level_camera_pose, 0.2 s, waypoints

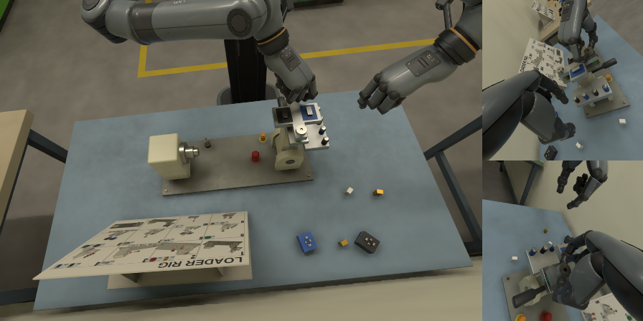R 102 483 381, 0 100 0, 71 0 -71, 10, tips 18 28 108, 25 63 109, 6 45 64, -14 43 56. L 274 438 320, 0 100 0, 94 0 35, 21, tips 17 -20 123, 26 -73 125, 6 -43 75, -13 -40 66. Base. Camera 752, -5 92 40, 100 5 0
R525621345500600500571500429010t500500500i500500500m500500500r500500500 L569610330500600500594500535021t500500500i500500500m500500500r500500500 B500500500

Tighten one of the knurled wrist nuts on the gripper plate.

R525621345500600500571500429000t501505498i500495498 L569609330500600500594500535021m500500499
